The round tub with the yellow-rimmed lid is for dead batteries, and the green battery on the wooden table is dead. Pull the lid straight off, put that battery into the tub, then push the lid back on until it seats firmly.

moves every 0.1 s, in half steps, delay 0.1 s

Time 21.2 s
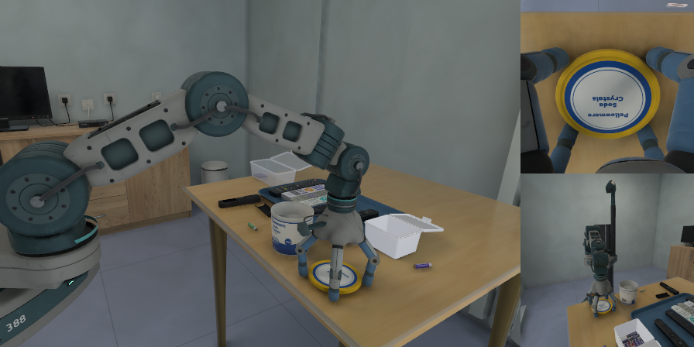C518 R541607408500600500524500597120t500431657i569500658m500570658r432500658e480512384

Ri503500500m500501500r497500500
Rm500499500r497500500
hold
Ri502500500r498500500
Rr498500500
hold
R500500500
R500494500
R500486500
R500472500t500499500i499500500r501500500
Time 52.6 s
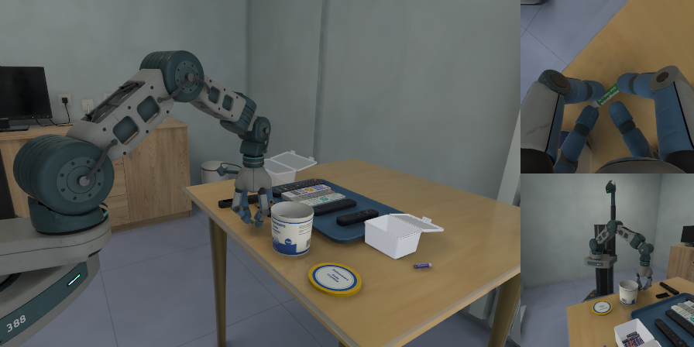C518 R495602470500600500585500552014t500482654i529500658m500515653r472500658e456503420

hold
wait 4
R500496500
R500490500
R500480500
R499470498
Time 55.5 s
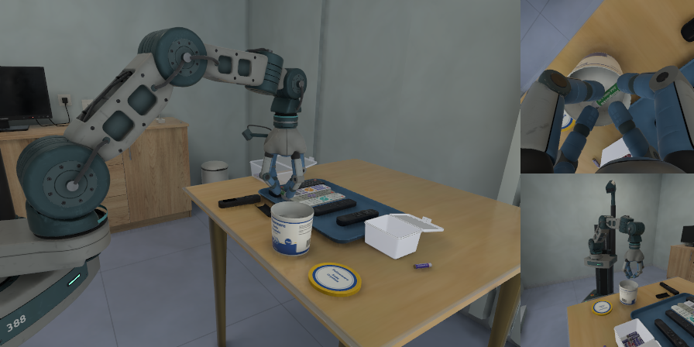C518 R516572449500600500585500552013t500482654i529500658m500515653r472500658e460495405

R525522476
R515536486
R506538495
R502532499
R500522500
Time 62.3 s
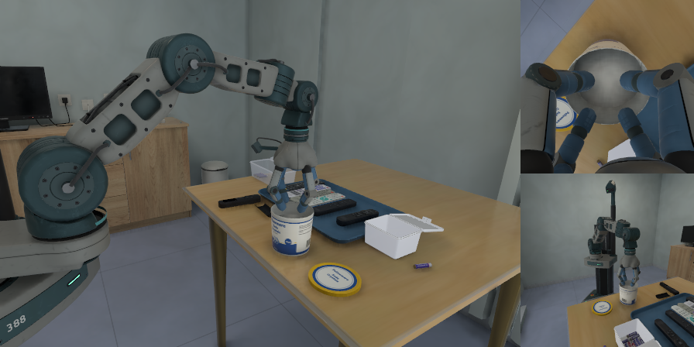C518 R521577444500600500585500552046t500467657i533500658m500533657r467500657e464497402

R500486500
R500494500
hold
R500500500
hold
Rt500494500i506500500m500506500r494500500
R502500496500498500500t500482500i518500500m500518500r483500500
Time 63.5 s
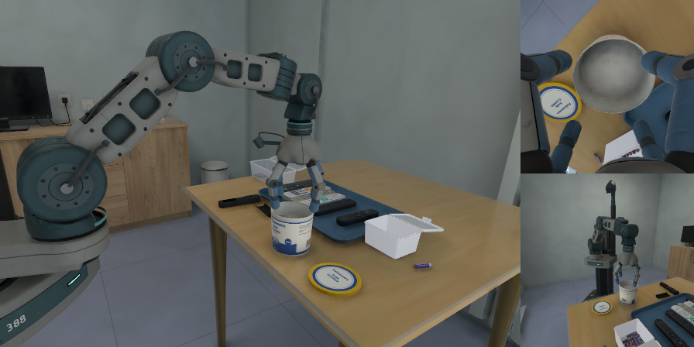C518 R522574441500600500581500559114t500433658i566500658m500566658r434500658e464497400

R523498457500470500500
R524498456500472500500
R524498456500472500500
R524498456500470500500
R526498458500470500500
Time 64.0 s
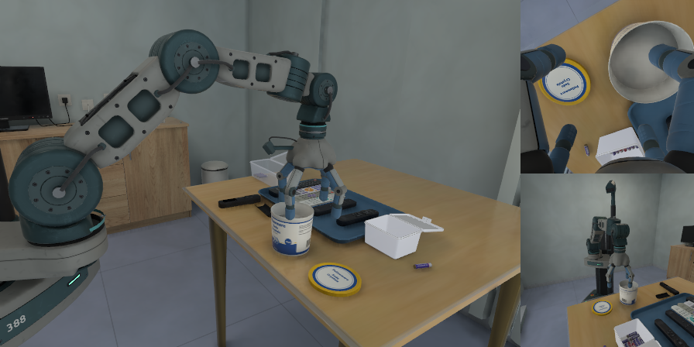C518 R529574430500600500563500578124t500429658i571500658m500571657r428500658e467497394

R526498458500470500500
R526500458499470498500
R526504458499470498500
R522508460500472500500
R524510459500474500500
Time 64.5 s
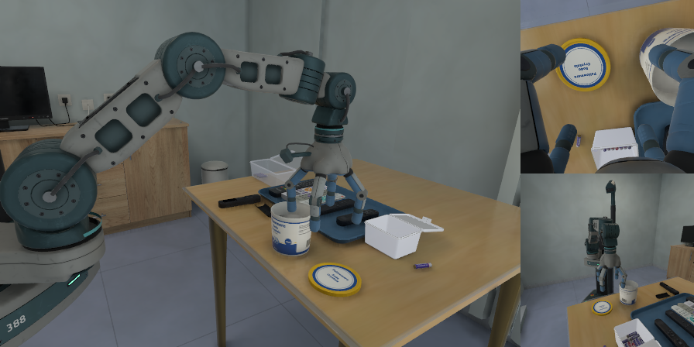C518 R535574418500600500538500593124t500429658i572500658m500571657r428500658e471499388

R524514462500482500500
R522524466500492500500
R516534475
R508542484
R502546493
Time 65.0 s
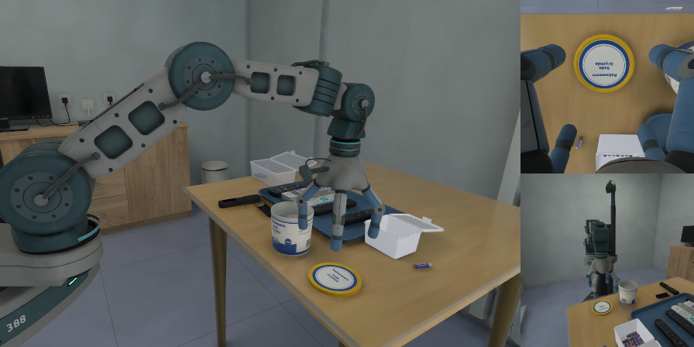C518 R541580409499600500525500597124t500429658i572500658m500571657r428500658e475503383

R502548496
R502550499
R498550501
R498550501
R500546500
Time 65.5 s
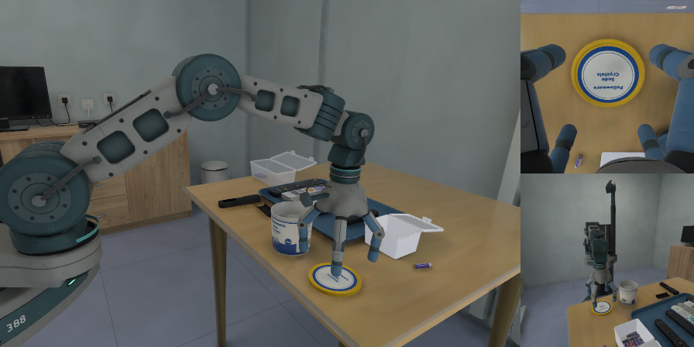C518 R541593408500600500525500597124t500429658i572500658m500571657r428500658e477507383

R500540500
R498532501
R498522501
R500512500
hold
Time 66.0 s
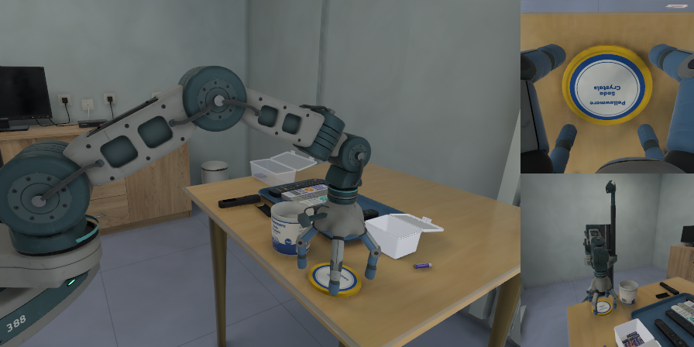C518 R541603408500600500525500597124t500429658i572500658m500571657r428500658e479510384

hold
R500500500
hold
Rm500499500
R500502500t500503500i495500500m500494500r506500500
R500504500t500501500i498500500m500499500r502500500
R500506500t500504500i495500500m500494500r506500500
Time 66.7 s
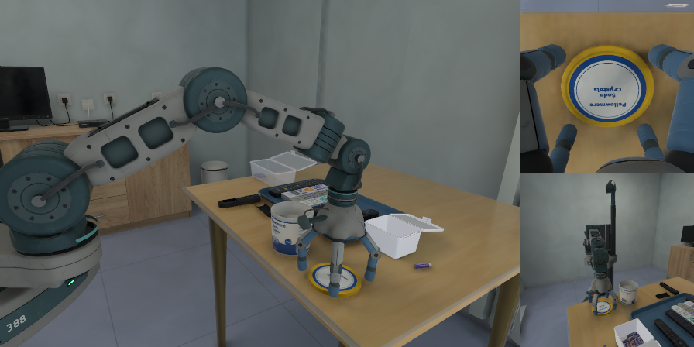C518 R541604408500600500525500597120t500430658i570500658m500569657r430500658e479511384

R500510500t500500499i501500500m500502500r499500500
R500512500t500499500
R500512500t500499500
R499508498t500499500
R499506498
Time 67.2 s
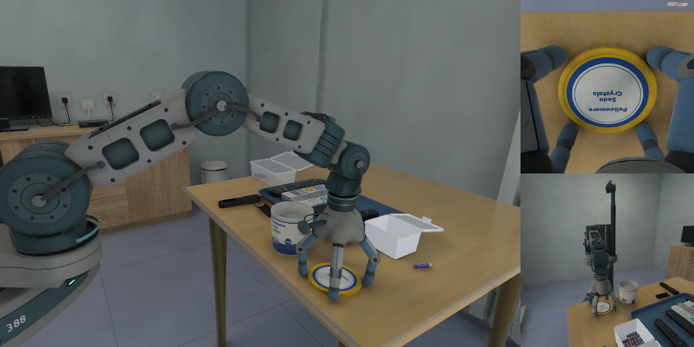C518 R541607408500600500525500597121t500430657i570500658m500570657r431500658e480512384

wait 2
Rt500506500i495500500m500495500r505500500
Ri491500500
Rt500506500m500495500
Rt500500501i501500500m500501500r501500500
Rt500504500i497500500m500494500r505500500
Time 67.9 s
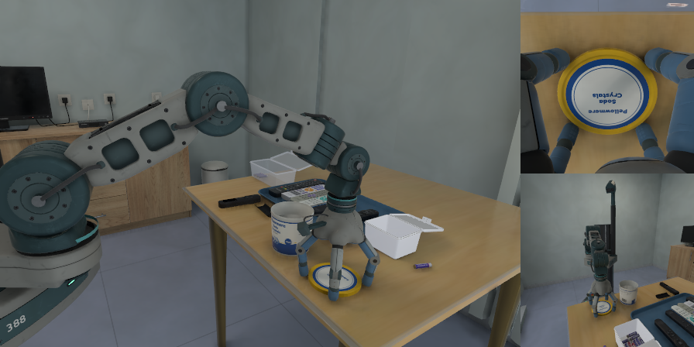C518 R541607408500600500525500597116t500433658i567500658m500568657r433500657e480512384

Rt500508500i491500500m500489500r511500500
Ri490500500m500488500
Ri490500500
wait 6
R500500500
R501498502
R501494502
R500490500
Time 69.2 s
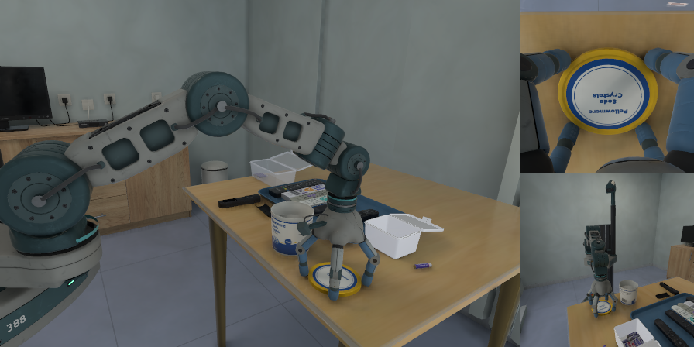C518 R541607408500600500525500597113t500435657i566500658m500567657r434500657e480512384

R502488499
R502488499
R500492500
R499494498
hold
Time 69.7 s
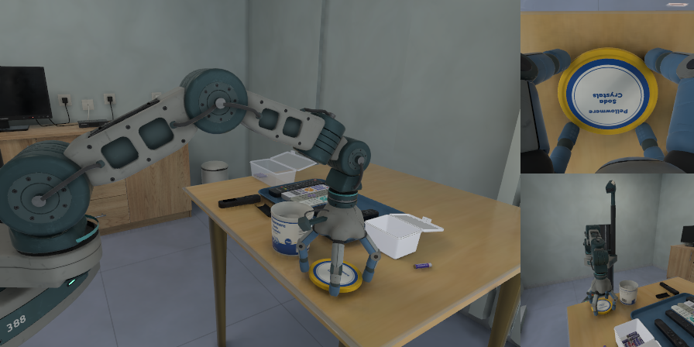C518 R541604408500600500525500597113t500435657i566500658m500567657r434500657e480511384

hold
hold
R501496502
R501488502
R500478503
R498470501
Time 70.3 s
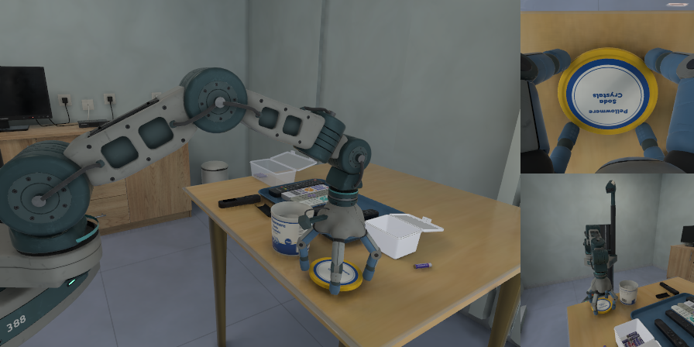C518 R542603408500600500525500597113t500435657i566500658m500567657r434500657e479511384

R500458500
R499450498
R500444500
R500444500
R503444500
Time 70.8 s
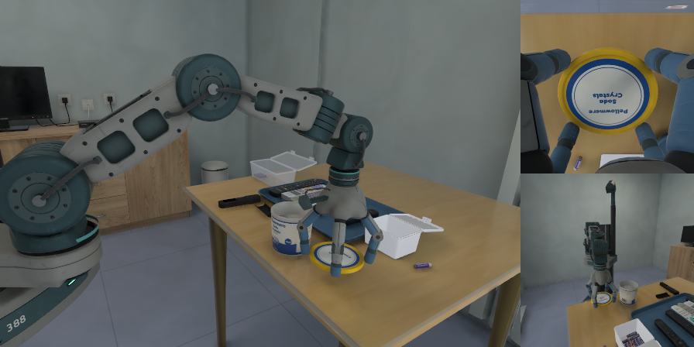C518 R541590408500600500525500597113t500435657i566500658m500567657r434500657e476505383

R502446499
R497446502
R490450510
R485458527
R479470539
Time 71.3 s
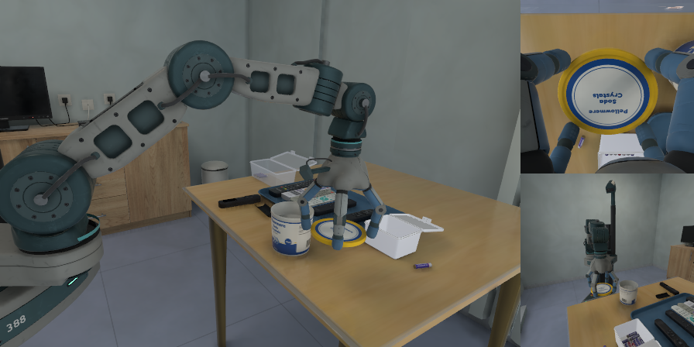C518 R541577409500600500525500597113t500435657i566500658m500567657r434500657e474501383

R475482547500498500500
R472488546
R471492547
R472496549
R474500548i491501500r510501500
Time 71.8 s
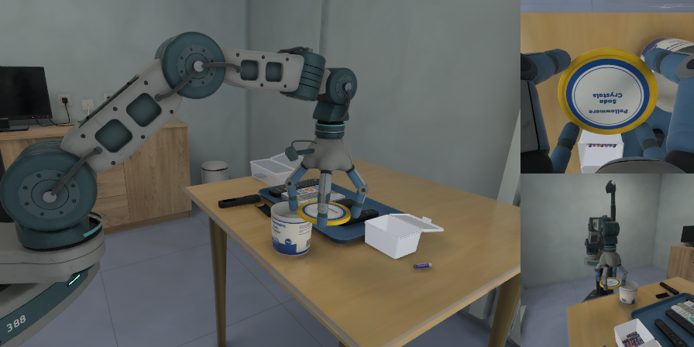C518 R534572422500600500524500597113t500435657i566500658m500567657r434500657e469498390

R474500548i491501500r510501500e491502517
R472500546i491501500r510501500
R471500545i491501500r510501500
R469502549i491501500r509501500
R470502550i491501500r509501500
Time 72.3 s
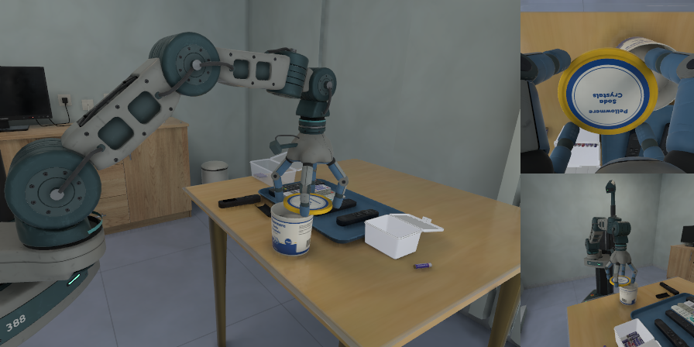C518 R527572433500600500525500597113t500435657i566500658m500567657r434500657e467498394

R474506545i491501500r510501500
R476512538i491502500r510502500
R483520523i491502500r510502500
R493526508i491502500r509502500
R500524500i491502500r509502500
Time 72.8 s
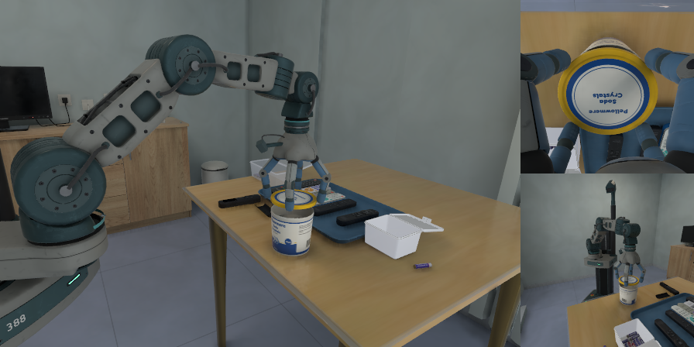C518 R520574444500600500524500597113t500435657i566500658m500567657r434500657e464498400

R502514499i491502500r509502500
R499506498i491502500r510502500
Ri491502500r510502500
Ri491502500r509502500
R500498500i490502500r509502500
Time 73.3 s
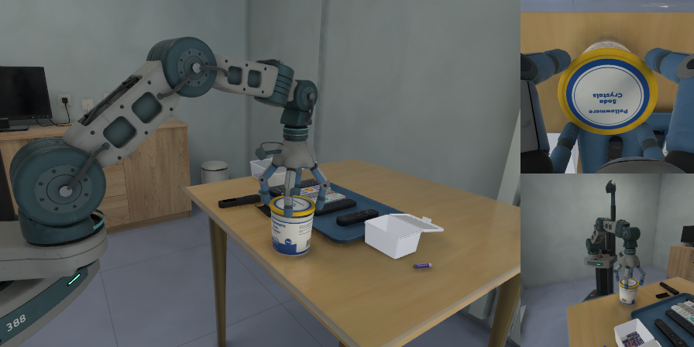C518 R520578444500600500524500597113t500435657i566500658m500567657r434500657e465499400

Ri490502500r509502500
Ri491502500r509502500
R502502499i491502500m501489500r510502500
R502504499i491502500m501489500r509502500
R499506498i491502500m501489500r509502500
R499506498i490502500m501489500r509502500
R500506500t500506500i490502500m501489500r509502500
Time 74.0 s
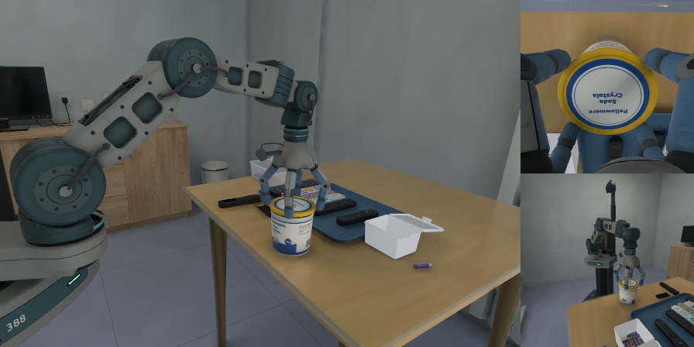C518 R520579444500600500524500597113t500435657i566500658m500567657r434500657e465499400

Ri491502500m501489500r509502500
R500500500i491502500m501489500r509502500
Ri491502500m501489500r509502500
Ri490502500m501489500r509502500
Ri490502500m501489500r509502500
Ri490502500m501489500r509502500
R499502498i491502500m501489500r509502500
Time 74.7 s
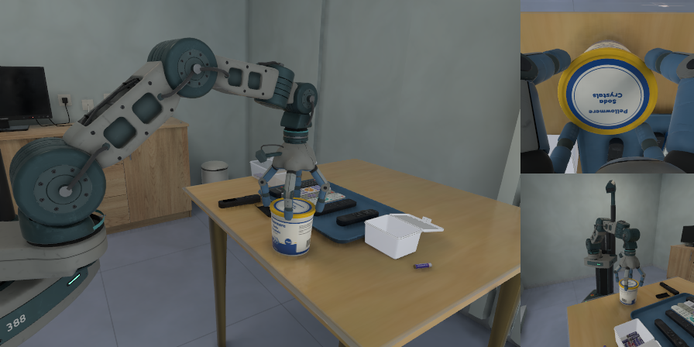C518 R520580444500600500524500597113t500435657i566500658m500567657r434500657e465499400

R499504498i491502500m501489500r509502500
R500506500i490502500m501489500r509502500
R500506500i490502500m501489500r509502500
R500504500i490502500m501489500r509502500
R499502498i490502500m501489500r509502500
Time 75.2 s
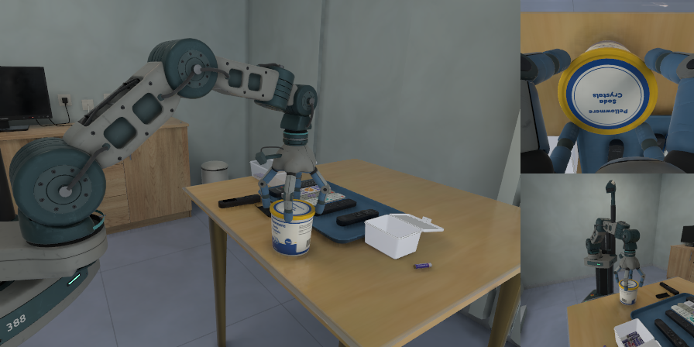C518 R520581444500600500524500597113t500435657i566500658m500567657r434500657e465500400

Ri490502500m501489500r509502500
Ri490502500m501489500r509502500
Ri490502500m501489500r509502500
Ri490502500m501489500r509502500
Ri490502500m501489500r509502500
Rt500511500i483502500m501482500r517502500
Rt500518499i474502498m501472498r526502498
R500500500i473502498m501471498r527502498
Rt500518498i473502497m501472497r527502497
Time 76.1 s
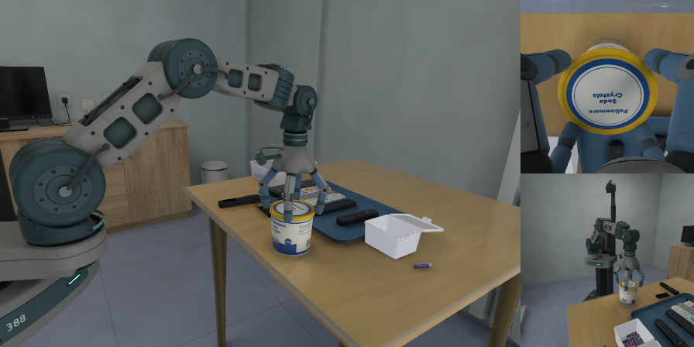C518 R520581444500600500524500597112t500436657i566500658m500566657r435500658e465500400

Ri473502497m501472497r527502497
Ri473502497m501472497r527502497
R500502500i473502498m501472498r527502498
Ri473503498m501472498r527502498
R500504500i473503498m501472498r527503498
Ri473503498m501472497r527503497
R500506500i473503498m501472497r527503497
R500508500i473503497m501472497r527503497
R500510500i473503497m501472497r527503497
Ri473503497m501472497r527503497
R500512500i473503498m501472497r527503497
Ri473503498m501472497r527503497
R497512500t500518499i473503497m501472497r527503497
Ri473503497m501472497r527503497
Ri473503497m501472497r527503497
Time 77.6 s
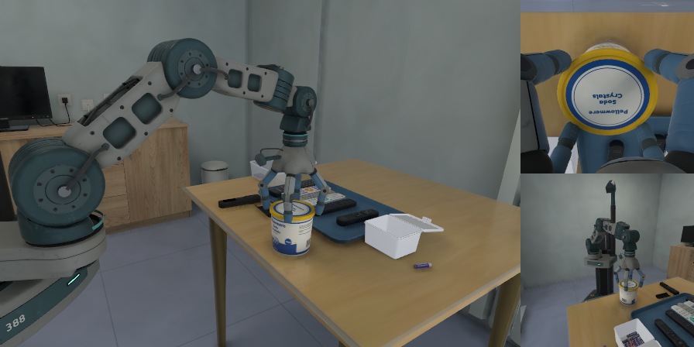C518 R520581444501600500524500597111t500436657i565500658m500566657r435500657e465500400

Ri474503498m501472497r527503497
R500512500i474503498m501472497r527503497
Ri474503498m501472497r527503497
Ri474503498m501472497r527503497
Ri474503498m501472497r527503497
Ri474503498m501472497r527503497
R500514500i474503498m501472497r527503497
R500516500i474503498m501472497r527503497
R500518500i474503498m501472497r527503497
Ri474503498m501472497r527503497
R499518498i474503498m501472497r527503497
R499520498i474503498m501472497r527503497
Ri474503498m501472498r527503498
hold
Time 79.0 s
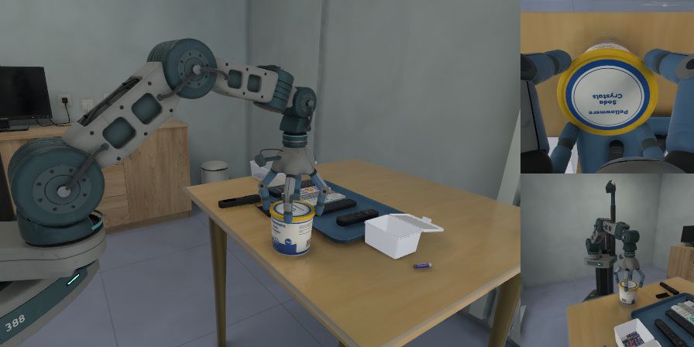C518 R520582444501600500524499597111t500436657i565500658m500566657r435500657e465500400

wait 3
R500518500
R500516500
hold
R500512500
R500510500
R500506500
R500504500
R500502500
hold
R500500500
hold
hold
Rt500516499i476500498m500475498r524500498
Rt500513500i480500499m500479499r520500499
Rt500511500i484500499m500482499r517500499
Rt500510501i486500500m500484500r515500500
Rt500509500i487500500m500486500r513500500
R497498500t500508500i488500500m500487500r512500500
Ri489500500m500488500
Rt500507500i490500500r511500500
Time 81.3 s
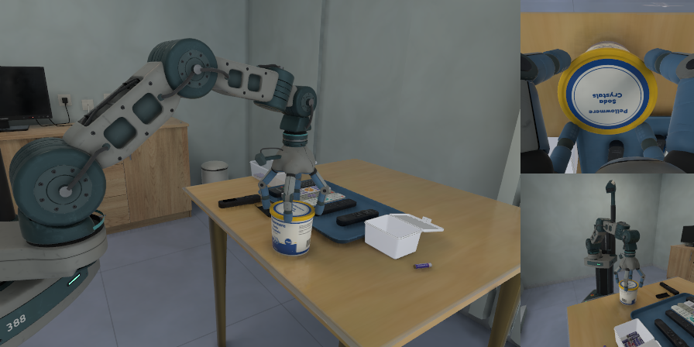C518 R520581444500600500524500597112t500435657i566500658m500566658r434500658e465500400

Rm500489500
hold
Ri491500500r510500500
hold
Rt500505500i493500500m500492500r508500500
Rt500502500i498500500m500497500r503500500
Rt500499500i501500500m500501500r499500500
R500500500t500497500i503500500m500503500r497500500
Rt500495500i505500500m500505500r495500500
Rt500488500i512500500m500511500r489500500
Rt500490500i509500500m500508500r492500500
Rt500494500i506500500m500505500
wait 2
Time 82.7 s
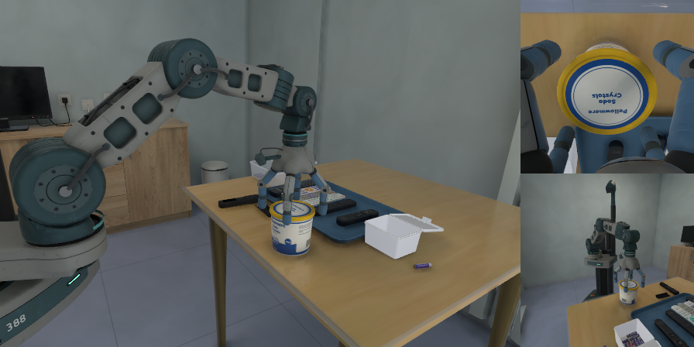C518 R520581444500600500524500597135t500423657i577500658m500577658r424500658e465500401

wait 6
R500494500t500488500i512500500m500512500r488500500
R500486500t500484501i517500500m500517500r483500500
R500474500t500486500i514500500
R500462497i508500500
R498446494i502500500
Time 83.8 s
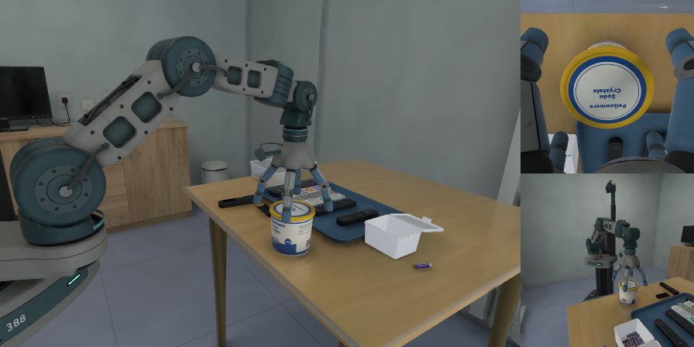C518 R520578444500600500524500597160t500407658i592500658m500593658r408500658e465499400

R494436489
R488434481
R483438471
R478442464
R478444461
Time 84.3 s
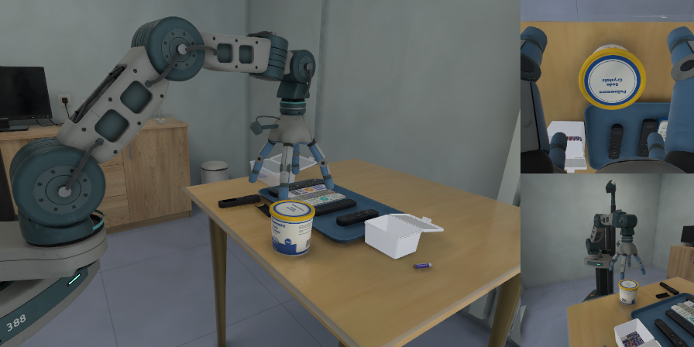C518 R517561439501600500524500597160t500407657i593500658m500594658r407500658e461492396

R475448461
R477452460
R478458464
R484468472
R488480481
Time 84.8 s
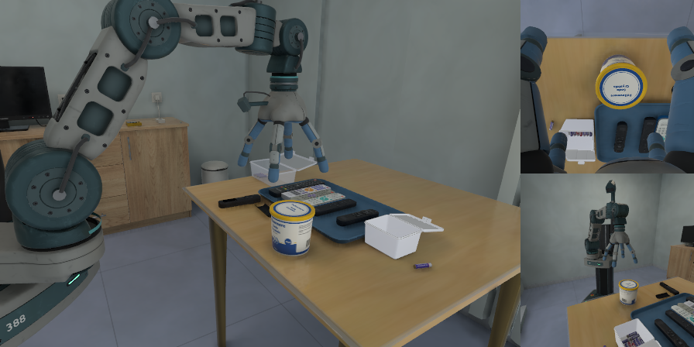C518 R511548429501600500524500597160t500407657i593500658m500594658r407500658e454484387

R494488489
R496494495
hold
hold
hold
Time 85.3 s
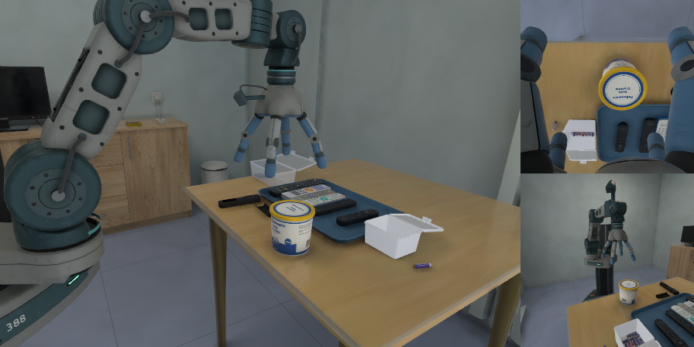C518 R510546427500600500524500597160t500407657i593500658m500594658r407500658e452483384

hold
hold
hold
hold
hold
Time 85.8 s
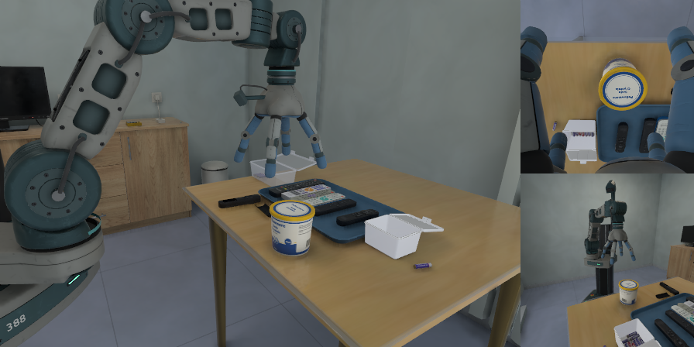C518 R510546427500600500524500597160t500407657i593500658m500594658r407500658e452483385

done
